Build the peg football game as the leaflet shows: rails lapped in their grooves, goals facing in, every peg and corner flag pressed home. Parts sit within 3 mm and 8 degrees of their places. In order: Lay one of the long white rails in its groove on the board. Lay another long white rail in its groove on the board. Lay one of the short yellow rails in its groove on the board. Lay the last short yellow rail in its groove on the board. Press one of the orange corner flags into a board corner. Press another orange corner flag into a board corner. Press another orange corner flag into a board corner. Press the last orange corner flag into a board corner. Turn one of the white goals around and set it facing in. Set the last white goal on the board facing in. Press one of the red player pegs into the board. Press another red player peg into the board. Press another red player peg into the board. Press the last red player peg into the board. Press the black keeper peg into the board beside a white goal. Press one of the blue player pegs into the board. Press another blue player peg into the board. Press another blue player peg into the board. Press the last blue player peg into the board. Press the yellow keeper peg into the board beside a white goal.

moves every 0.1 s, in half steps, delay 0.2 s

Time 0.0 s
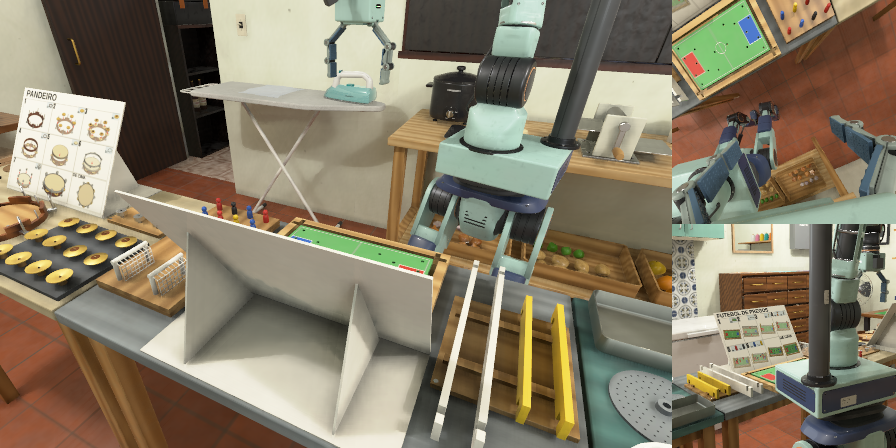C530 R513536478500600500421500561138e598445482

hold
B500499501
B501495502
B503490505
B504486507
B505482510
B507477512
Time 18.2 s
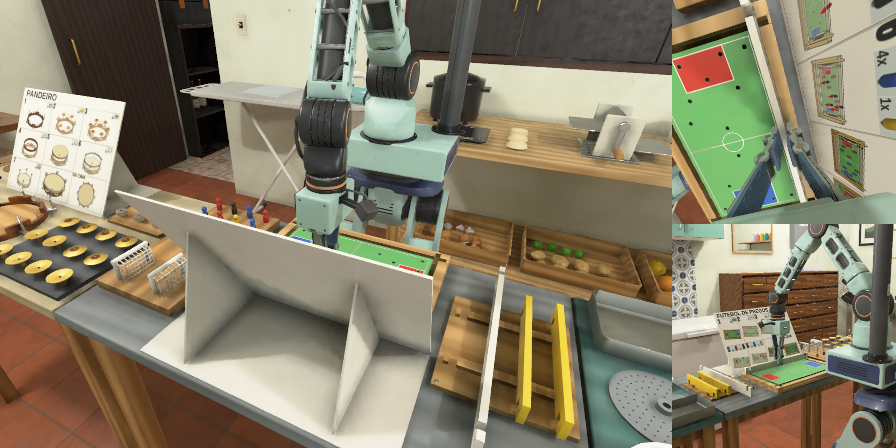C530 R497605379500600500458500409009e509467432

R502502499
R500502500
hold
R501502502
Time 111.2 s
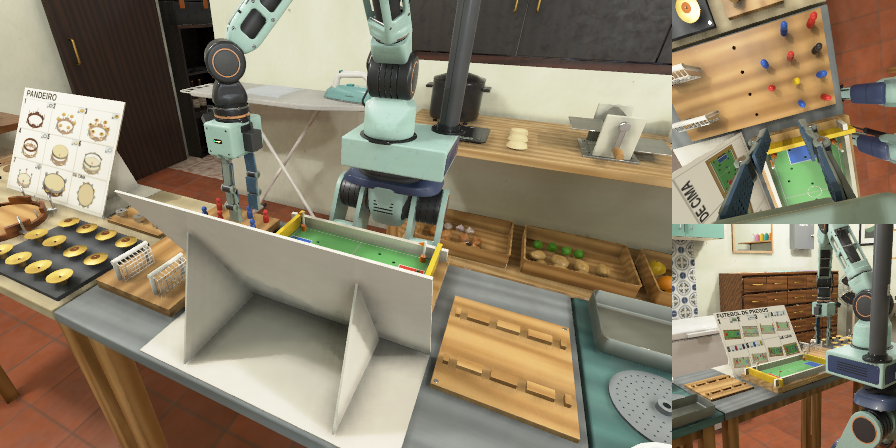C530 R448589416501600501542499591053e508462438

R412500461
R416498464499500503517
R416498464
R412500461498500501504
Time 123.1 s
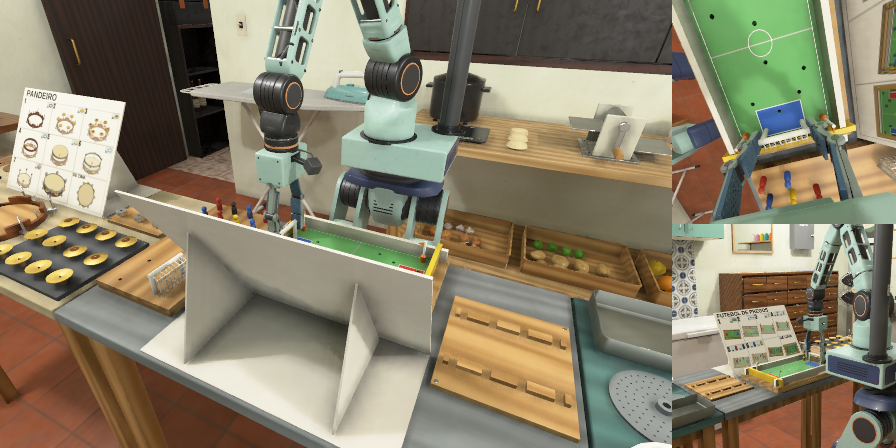C530 R475602415499600500458500409075e502457453

R498506501
hold
R500508500
R498510501
R498512501
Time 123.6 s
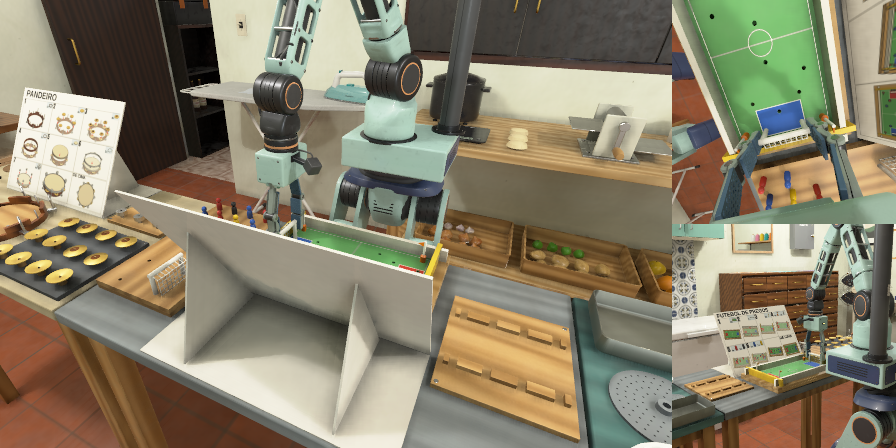C530 R475602415499600500458500409076e502457453

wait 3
R498508501
R498504501500500500514
R498504501500500500510
hold
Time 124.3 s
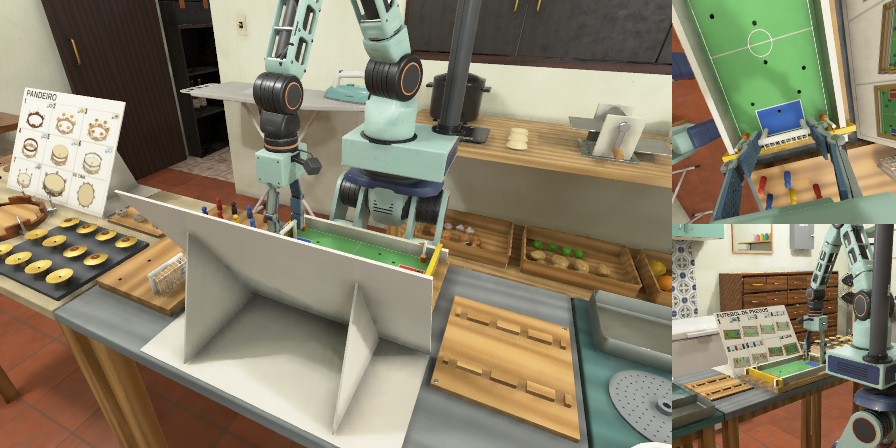C530 R474602415499600500458500409076e502457453

hold
hold
hold
R500492500
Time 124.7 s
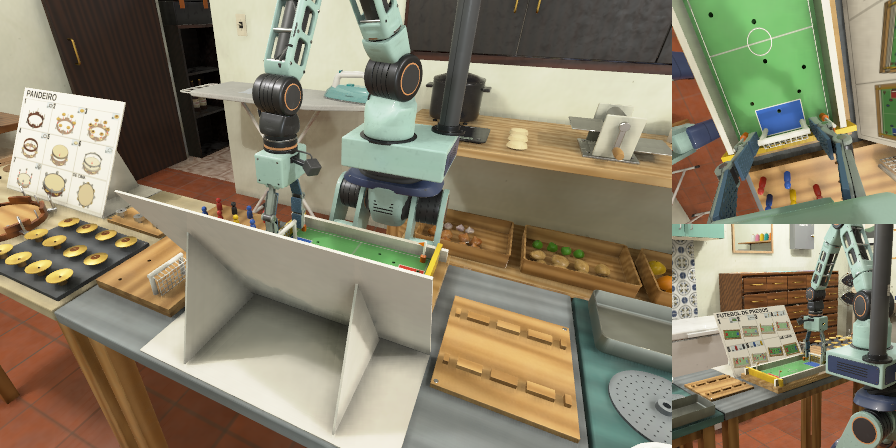C530 R474602415499600500458500409086e501458453

R500482500
R498466501
R493456500
R476454495500502500500
R454460490
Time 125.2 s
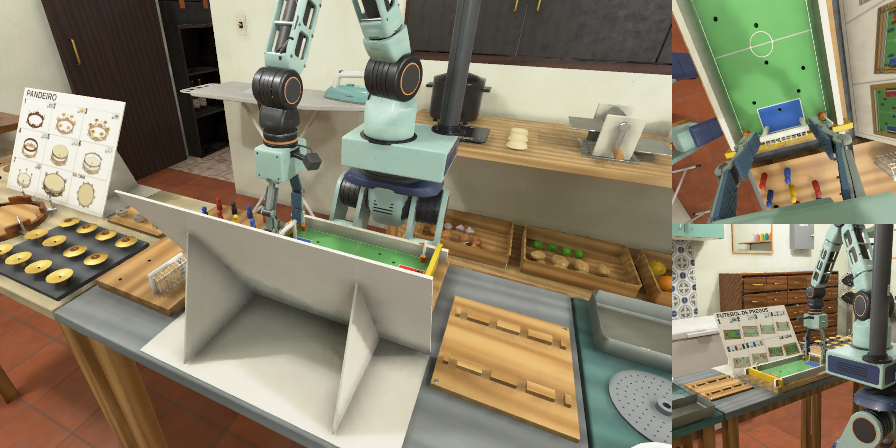C530 R474597415499600500458500409086e505455457

R434474486
R424490485499500498506
R416498484
R416500487
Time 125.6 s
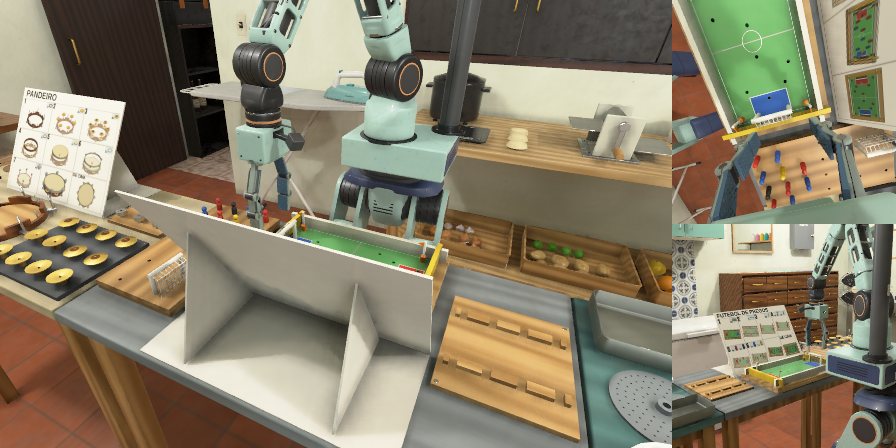C530 R463589413499600500458500409086e501456458

R418500488
R422500486
R426500474
R433498461e467534471
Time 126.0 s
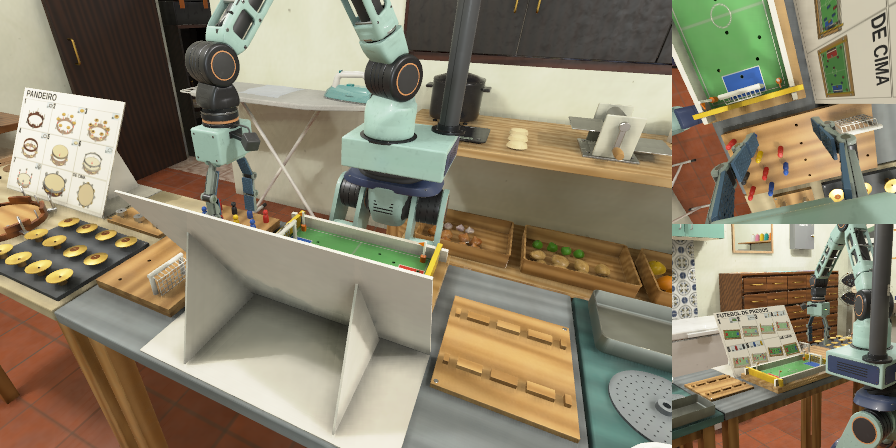C530 R445589410500600500458500409092e491462455

R444500445
R456502433
R460502433
R461504435
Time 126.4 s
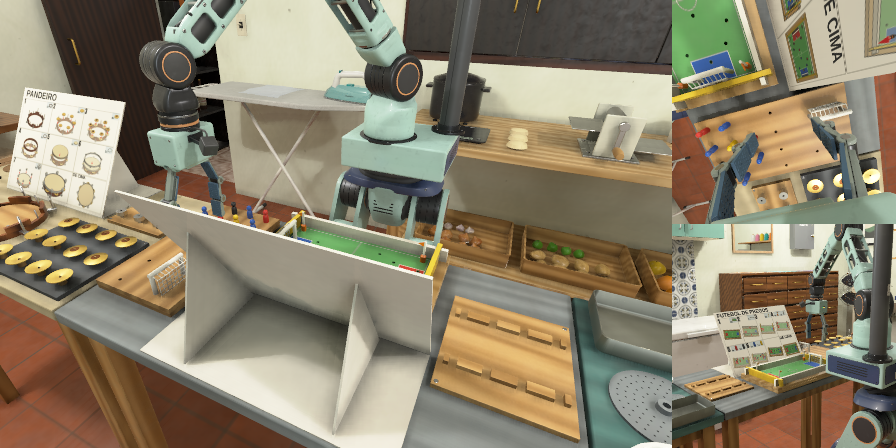C530 R432589400500600500458500409092e484471448

R464520442
R470538453
R482550473
R494550490498500501500
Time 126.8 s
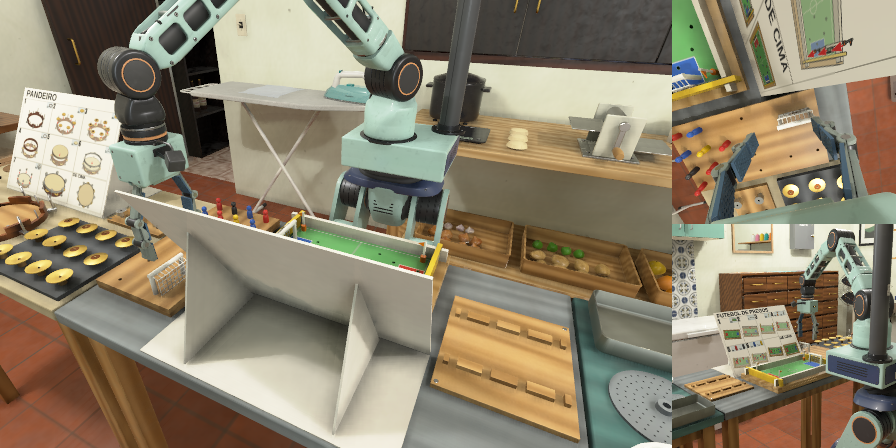C530 R424592386500600500458500409092e478482440

R499538498
R500524500
R500510500
R501504502
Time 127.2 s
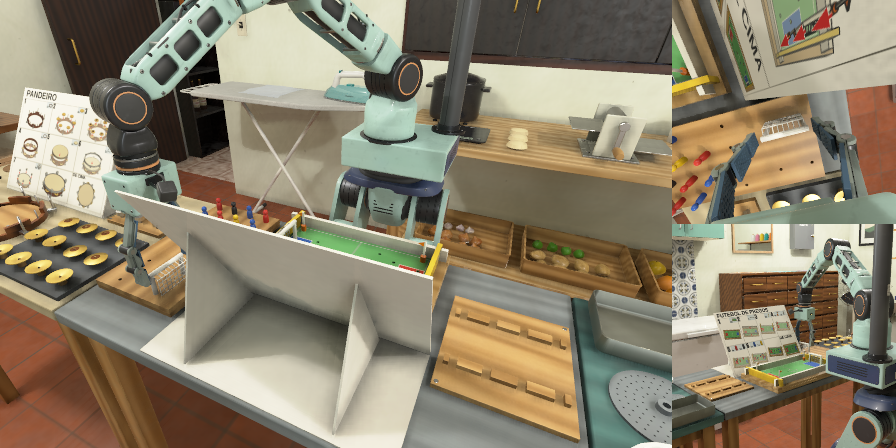C530 R422601384500600500458500409092e475487438

hold
hold
R500500500500500500494
R499502498500498500460
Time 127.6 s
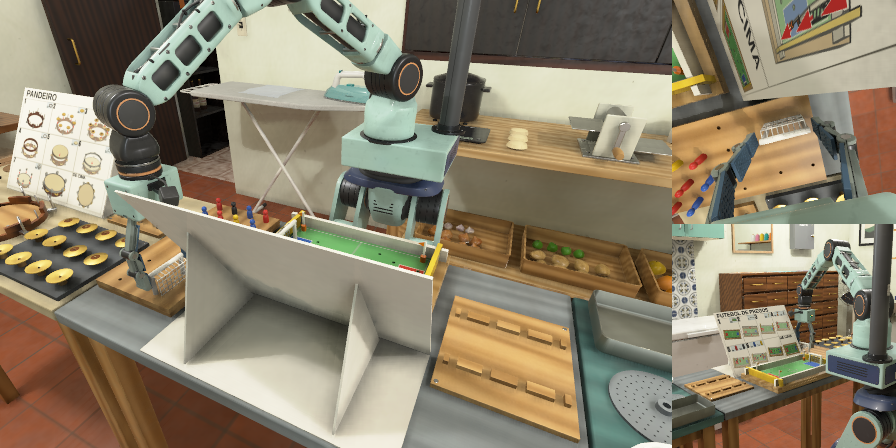C530 R423602384500600499458499409092e475487438

R499502498500498500460
R500500500500500500460
R500500500500500500490
R500500500500500500490
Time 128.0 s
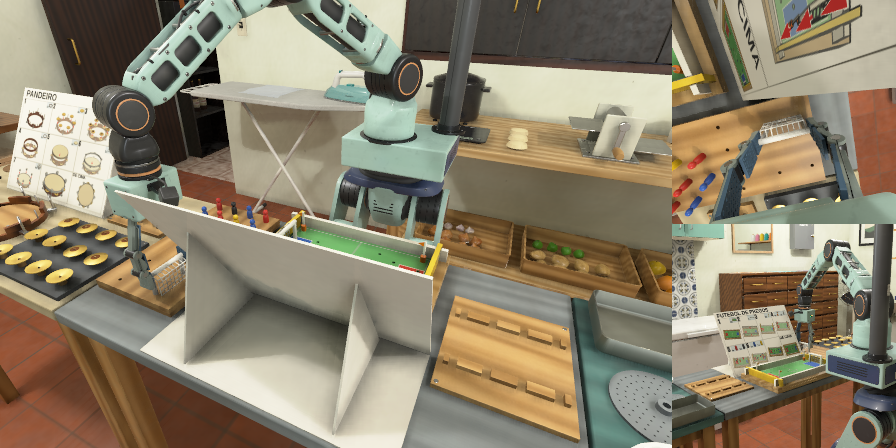C530 R422602384500600499458499409076e475487438

R500500500500500500490
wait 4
R500496500
R499490498
R499478498
R500466500
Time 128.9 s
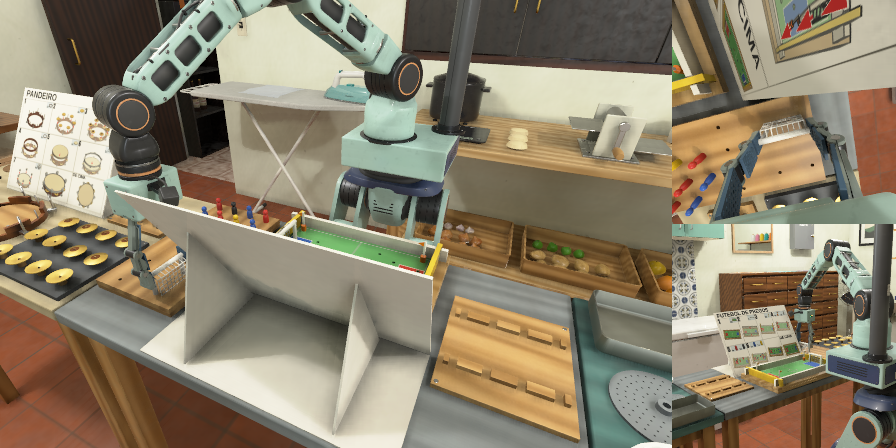C530 R422602384500600499458499409075e475487438

R498452501
R500444504
R512446521
R525454539
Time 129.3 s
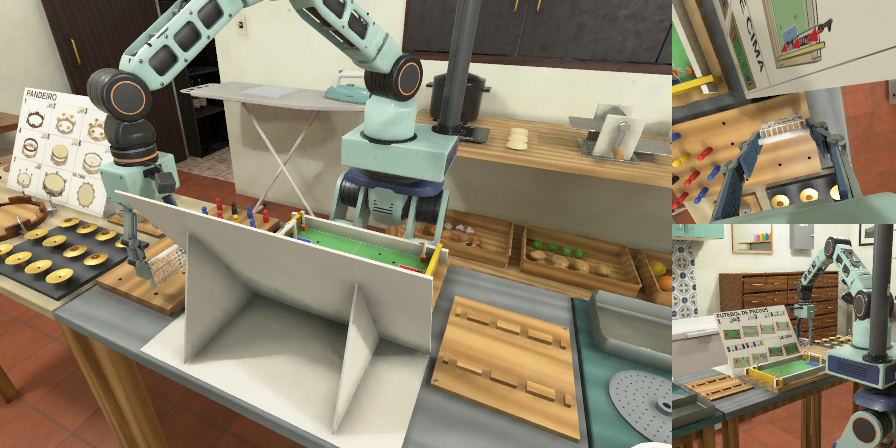C530 R422593384500600499458499409075e477482440

R536468558
R544482571
R550490577
R552492576
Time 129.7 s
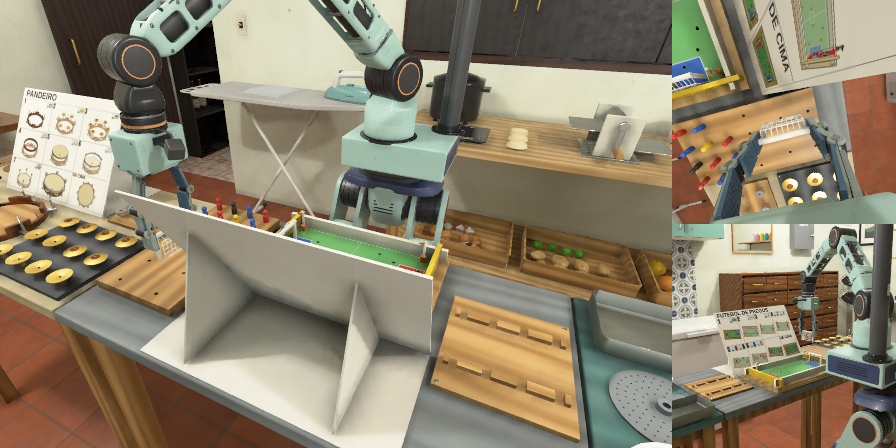C530 R428585394499600499458499409075e484470449

R564494565
R575496549
R586498528
R589500510
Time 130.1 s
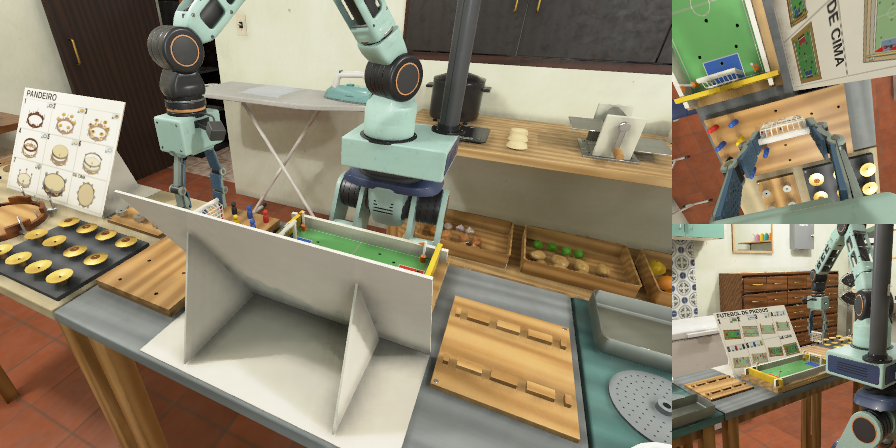C530 R441583409499600499458499409075e494459458

R592500502
R592500502501502497500
R590500503
R590502503
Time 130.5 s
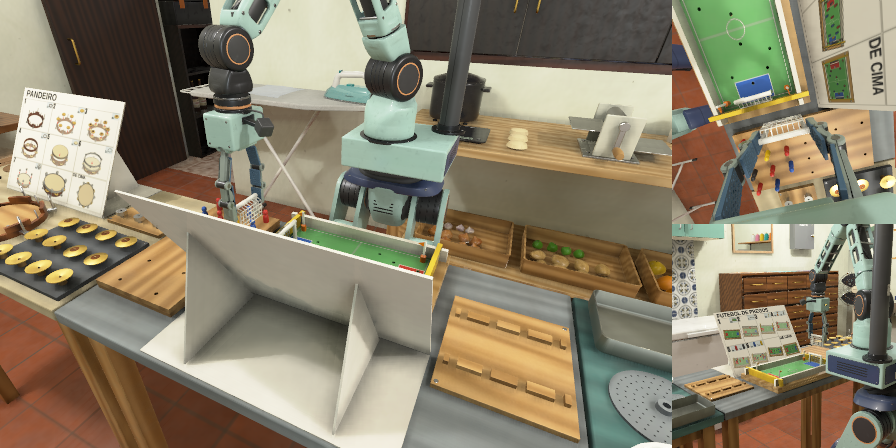C530 R460583412499600499458499409075e504453461

R590504498
R592502490
R585502475
R580502462
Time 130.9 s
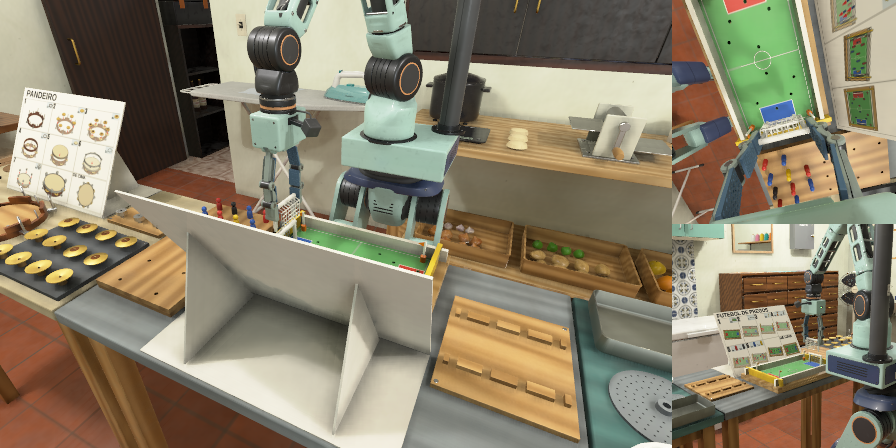C530 R480584412500600499457499410075e514450463

R580504455
R579504456
R578504459
R579502460
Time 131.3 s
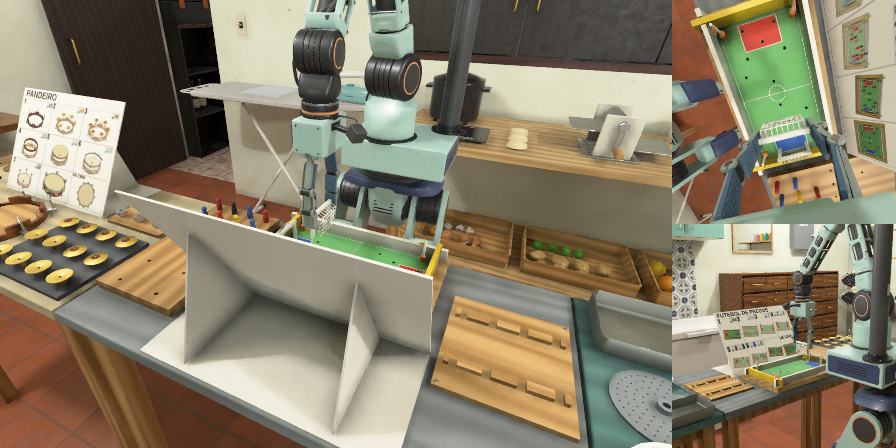C530 R498584404500600500457500410075e518450459

R577500461
R577498461
R584500462
R587502463
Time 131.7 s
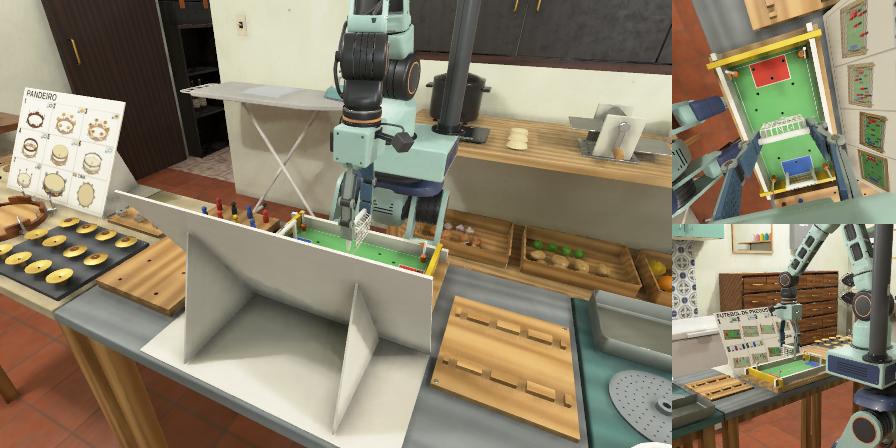C530 R515585396500600500457500410075e522451455

R583510463
R570518466
R547536477
R523550489
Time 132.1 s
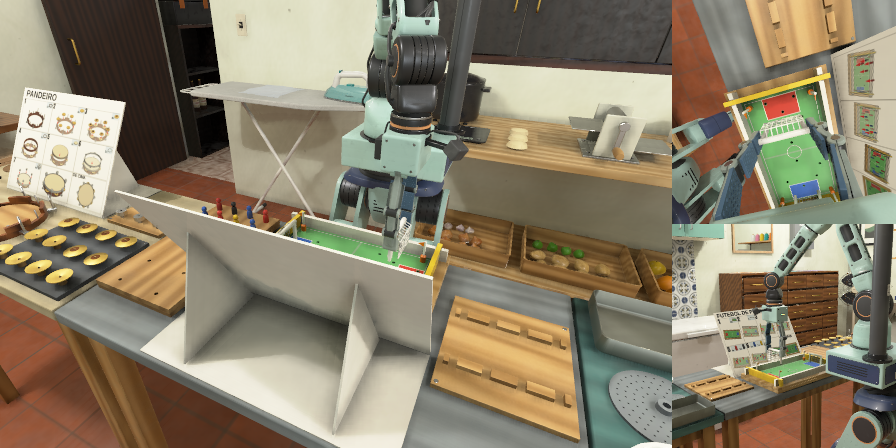C530 R533586388500600500458500409075e526453447

R509548495
R503538498
R502524499
R499514498
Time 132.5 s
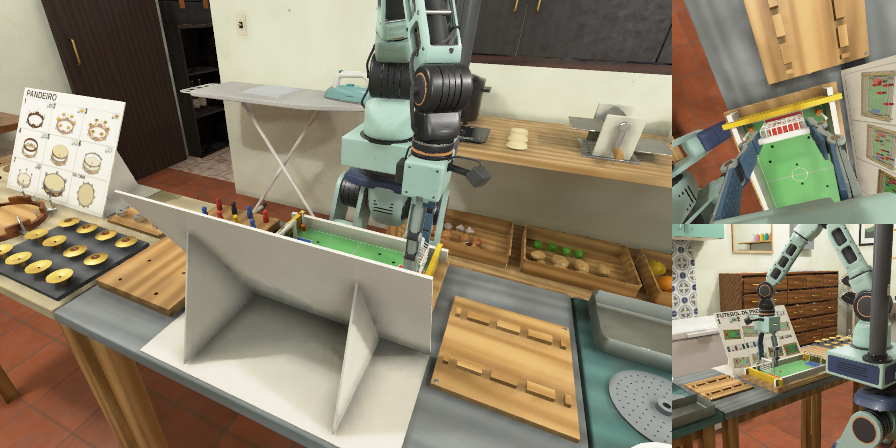C530 R538596385500600500458500409075e527458439

R499506498
hold
hold
R500502500
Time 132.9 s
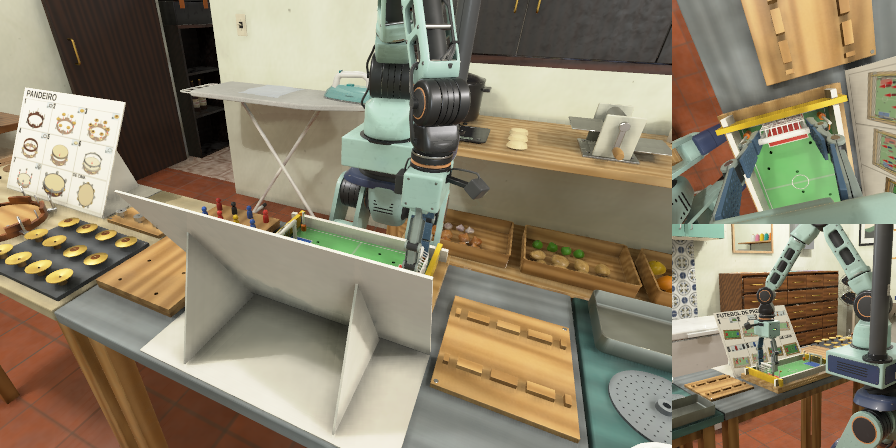C530 R538598385500600499457499409075e527459437

R501502502500498500500
R501502502
hold
hold
hold
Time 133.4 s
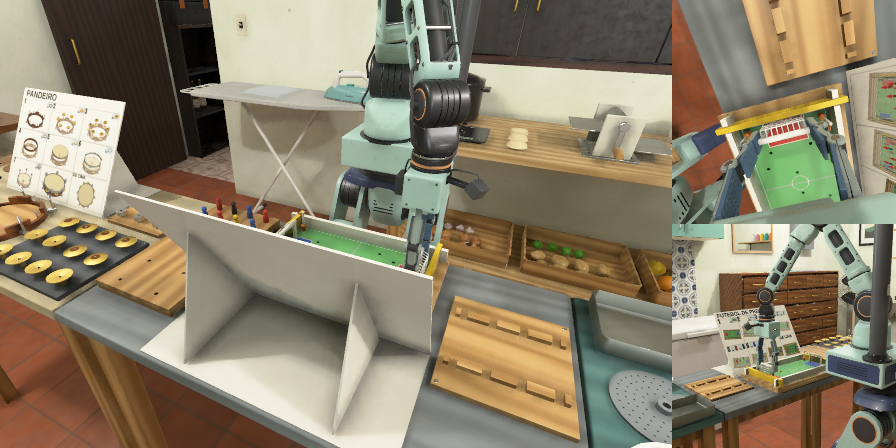C530 R538599385500600499458499409075e527459437

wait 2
R500502500
hold
R500502500
R498502501
R498502501
R498502501
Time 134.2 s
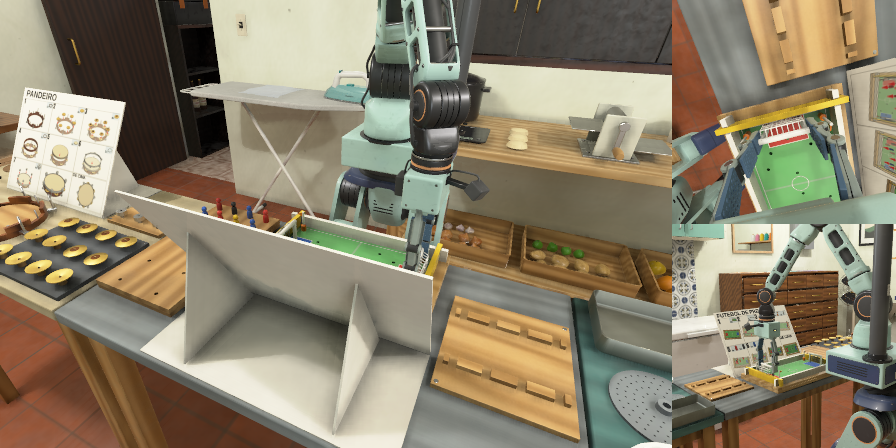C530 R538599385500600499458499409076e527459437

R500504500
hold
hold
R500502500
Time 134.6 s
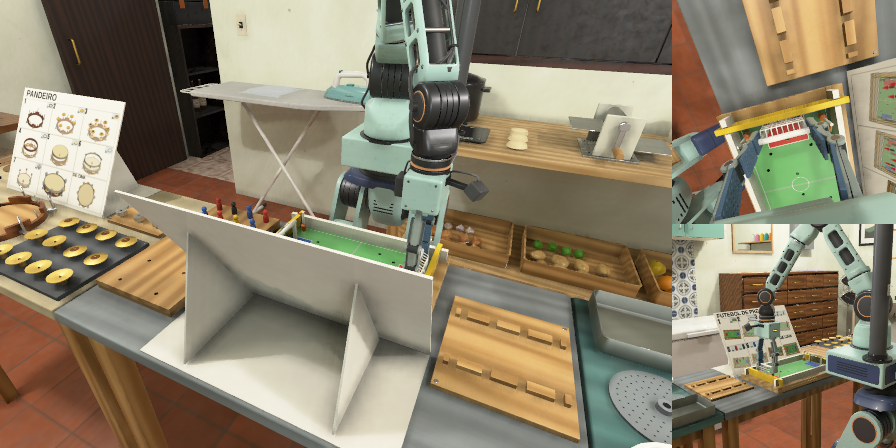C530 R538600385501600499458499409076e526459436

hold
R500504500
hold
R500504500
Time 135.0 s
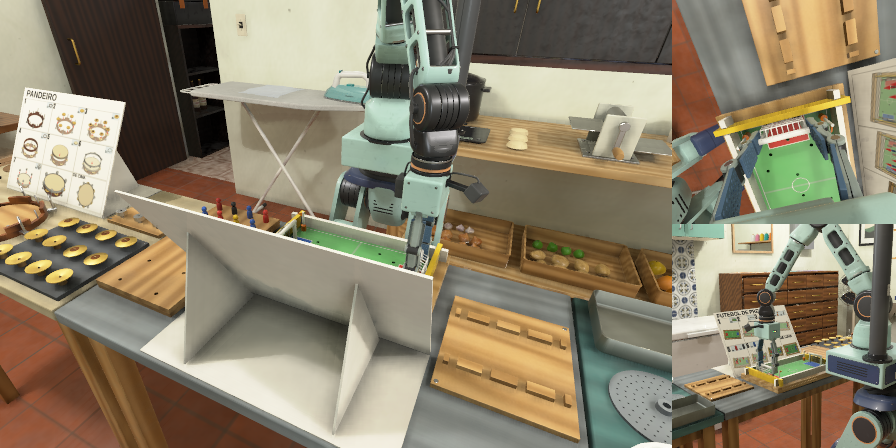C530 R539600385500600499458499409075e527460436

R500504500
R500504500
R500504500
hold
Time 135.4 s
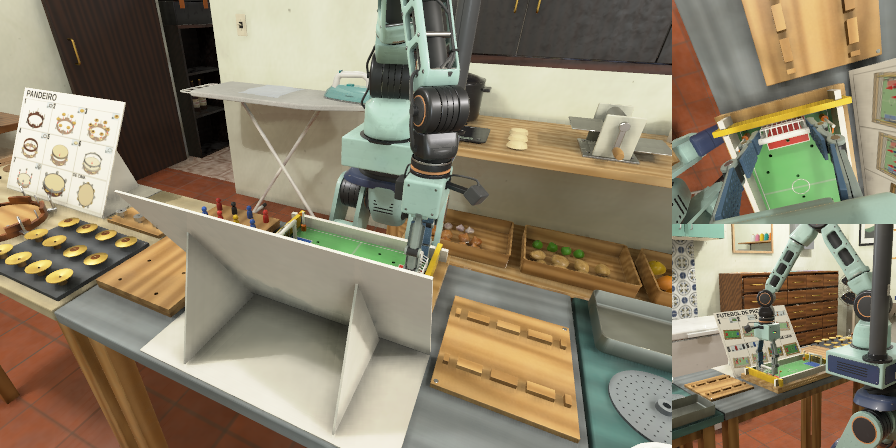C530 R539601385500600499458499409075e527460435

R501504502
hold
R501506502
hold
R501508502
R501510502
hold
R501512502
R501514502
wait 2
R501510502
R500506500500500500514
R500504500500500500510
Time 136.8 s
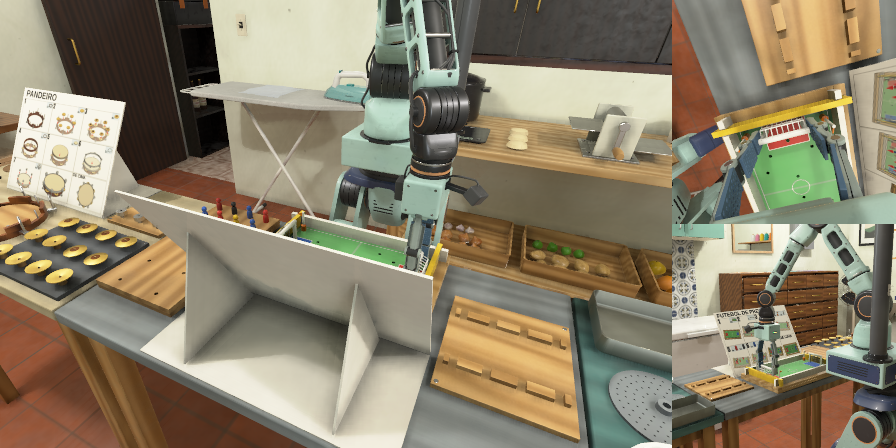C530 R539601385500600499458499409076e527460435

hold
hold
hold
hold
R500494500
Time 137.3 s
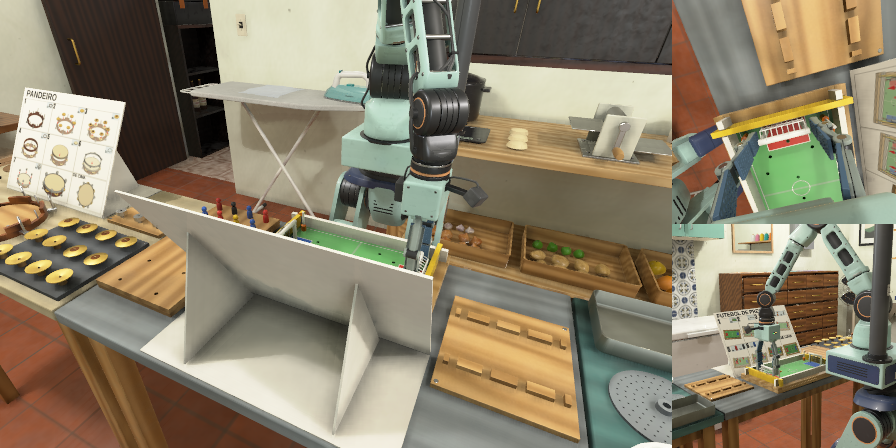C530 R539602385500600499458499409086e527460435

R500484500
R500470500
R496460500
R481452504
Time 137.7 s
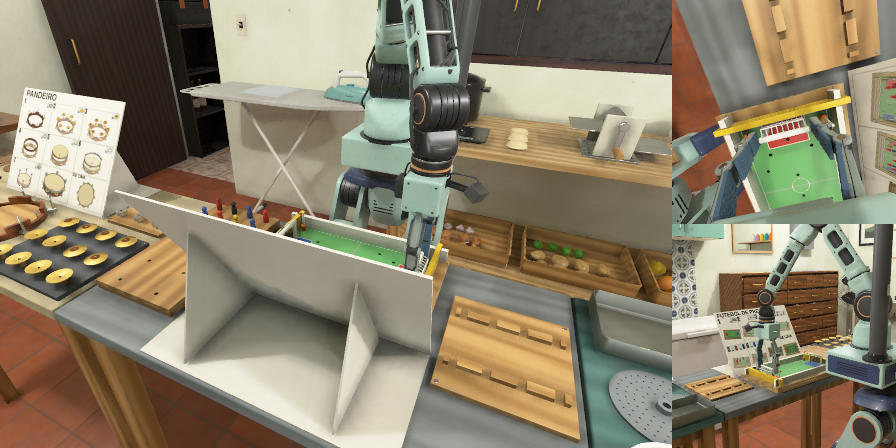C530 R539598385500600499458499409086e527459437

R461452513500502500496
R438470525
R420490533502500499489
R408500538
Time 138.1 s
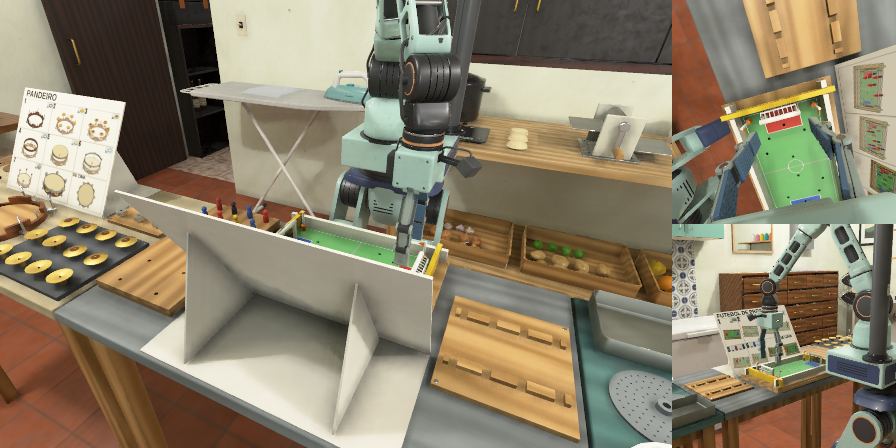C530 R531589388500600499458499409082e524454446

R409502539501500502494
R412502536e482496520
R414500532500500500493
R411498534
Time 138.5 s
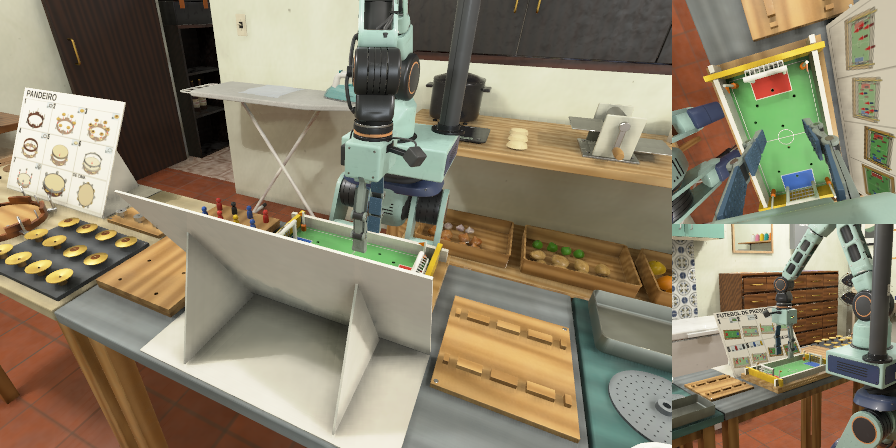C530 R511589396500600499458499409066e518452452

R411500538501500502494
R413500537
R414500535501500502493
R413500537
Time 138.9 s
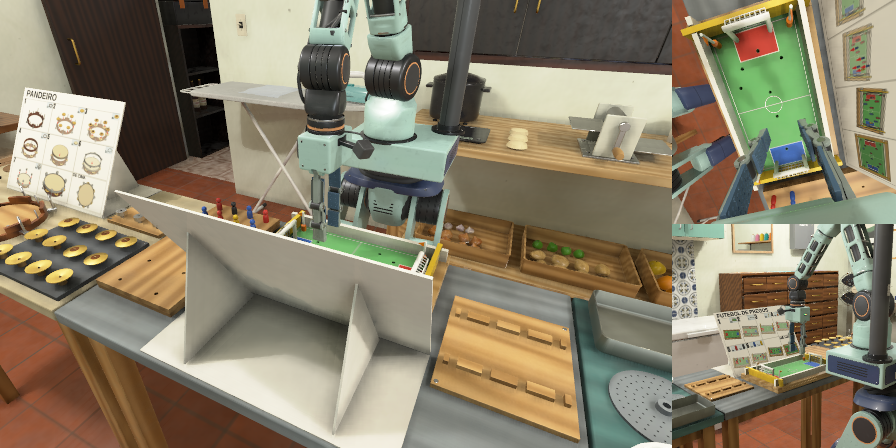C530 R492589403500600499458499409051e512452456

R416502538500500500493
R416504535
R413504533501500502493
R411504534
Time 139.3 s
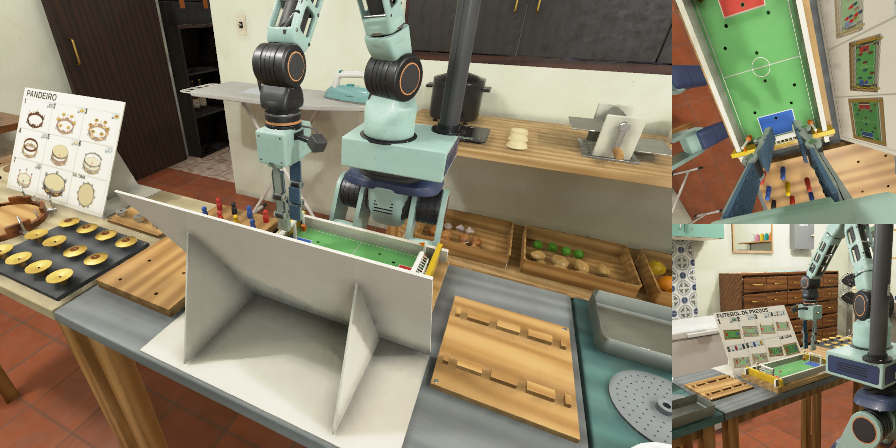C530 R473590411501600499458499409035e505454459

R411504534
R411506534
R409506535
R415504536
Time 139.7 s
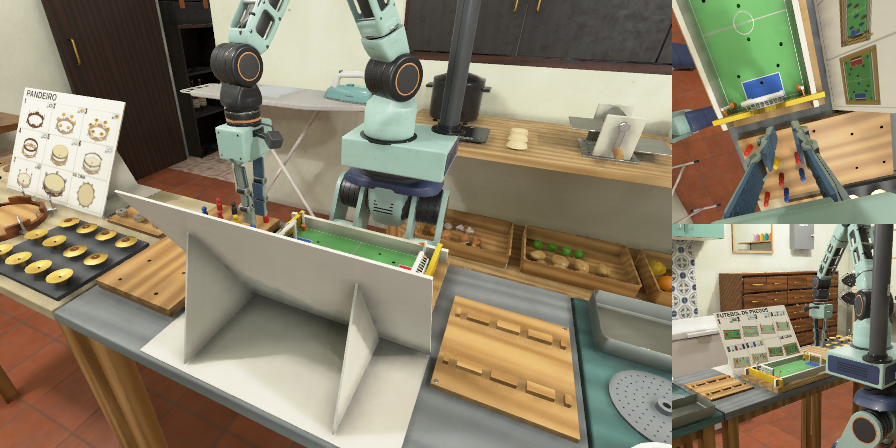C530 R454591418501600500458500409027e495457461

R424510536501500502503
R449536523
R474560511
R491562501498500501496
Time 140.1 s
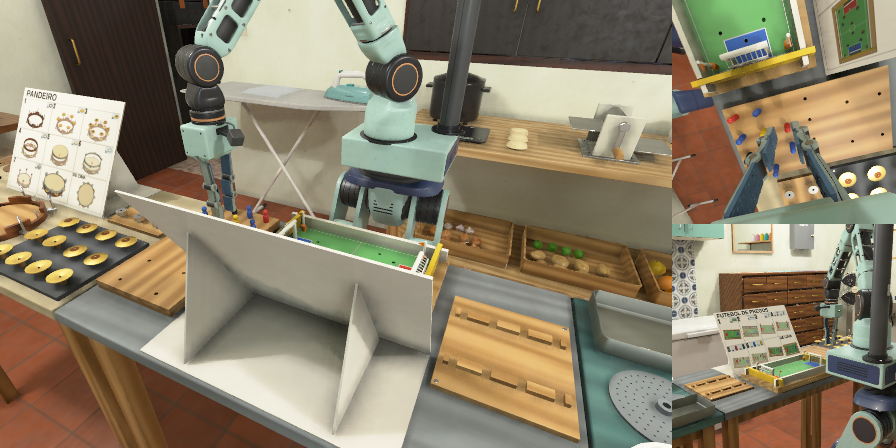C530 R438594425501600500458500409030e486463463

R496550498
R499536498
R499520498
R500508500
